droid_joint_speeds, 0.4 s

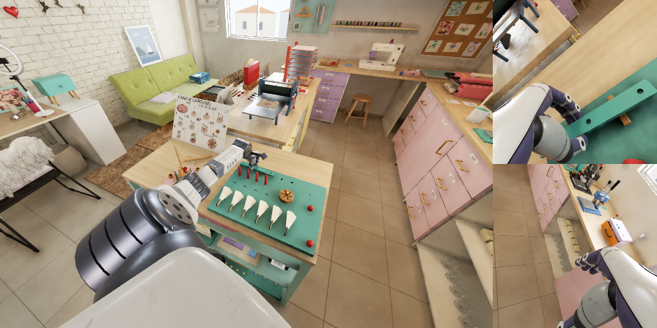R joints 102 40 -82 118 -112 102 -90, 514 -137 423, 0 0 -100, 96 -29 0, 96, tips 15 -12 123, 21 106 124, 4 106 125, -13 107 122, -28 104 102. L joints 25 43 -6 55 37 -48 8, 592 602 46, 0 0 -100, -91 -42 0, 19, tips 15 -30 124, 24 -64 125, 6 -64 125, -9 -40 61, -21 -40 55. Torso joints 820. Head 51 42. Camera 103 65 718, 47 58 -67, 77 -63 0

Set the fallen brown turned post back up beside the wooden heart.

[0.00, 0.00, 0.00, 0.00, 0.00, 0.00, 0.00, 0.00, 0.000, 0.000, 0.000, 0.000, 0.000, 0.000, 0.000, 0.000, 0.000, 0.000, 0.000, 0.000, 0.000, 0.000, 0.000, -0.21, 0.26, 0.17, 0.28, 0.24, -0.18, -0.07, 0.95, 0.000, 0.000, 0.000, 0.000, 0.000, 0.000, 0.000, 0.000, 0.000, -0.001, -0.001, -0.004, -0.001, -0.002, -0.006, 0.000, 0.00, 0.00]
